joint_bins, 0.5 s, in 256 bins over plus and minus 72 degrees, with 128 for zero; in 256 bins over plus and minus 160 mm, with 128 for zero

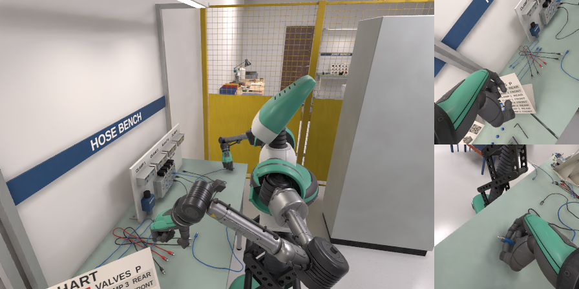R joints 53 68 -74 37 -64 101 45, 284 -591 10, -21 -5 -98, -21 98 0, 2, tips 17 34 106, 18 58 108, 6 43 74, -10 40 66, -21 39 60. L joints 103 114 -68 111 114 -88 -23, 290 482 380, 0 0 -100, -91 42 0, 10, tips 17 -29 107, 18 -65 108, 6 -44 74, -10 -40 66, -21 -39 60. Torso joints 333. Base. Camera 77 950 886, 18 -90 -40, -98 -20 -1

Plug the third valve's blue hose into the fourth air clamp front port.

132 138 131 142 128 133 136 0 128 132 127 129 126 127 128 128 124 128 128 124 129 129 124 128 128 128 128 128 128 128 26 128 128 128 128 128 128 128 128 128 128 128 128 128 128 128 128 128 128 128
